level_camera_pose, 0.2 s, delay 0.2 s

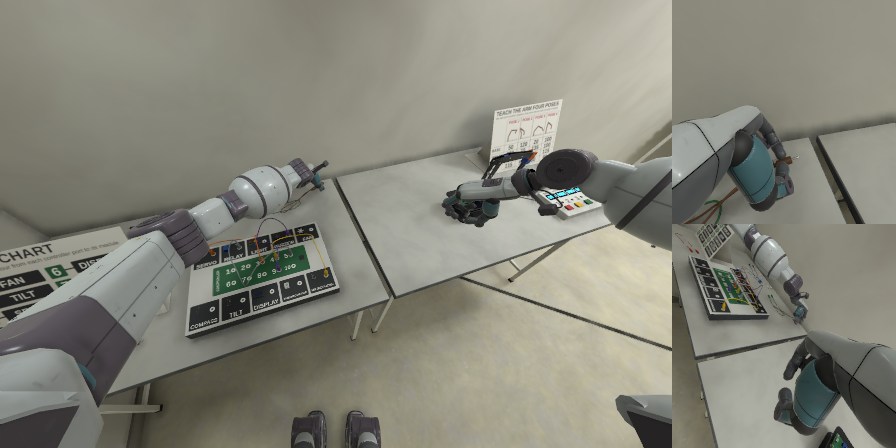R 371 510 430, 1 100 0, -82 0 58, 5, tips 24 40 133, 27 77 136, 9 54 93. L -73 696 800, 41 89 19, 41 0 -91, 0, tips 24 -42 133, 27 -68 135, 9 -55 78. Base. Head 0 51. Camera 740, 0 78 63, 100 0 0
R593627358501600500418500558005t500500500i500500500m500500500 L482674450541589519541500409000t500500500i500500500m500500500 B500500500 E500500

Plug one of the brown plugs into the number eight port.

R593628358501600500418500558005m500500499 L482674450541589518541500409000t501496499i501504498 E500499
